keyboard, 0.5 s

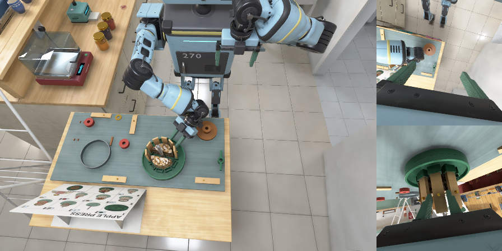R -109 938 389, -61 57 -54, 66 1 -75, 34. L 142 573 544, 0 100 0, 100 0 -8, 110. Base. Camera 1051, -4 89 45, 100 4 0

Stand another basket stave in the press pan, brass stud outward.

R> d8 r26 w6 i2 q2
